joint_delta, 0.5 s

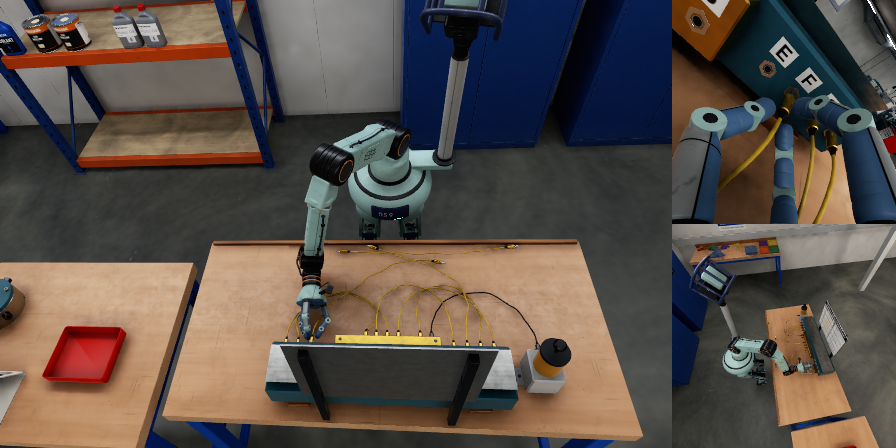R joints 32 52 104 -39 -69 89, 626 -245 57, 99 7 -15, 11 -96 26, 19, tips 0 -17 147, 15 9 147, -15 9 147. Torso joints 280. Base. Camera 1204 -18 1310, -62 -11 -78, -6 99 -10

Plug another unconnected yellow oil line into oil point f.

R500500508501494495486t500507500i494496499m506496499
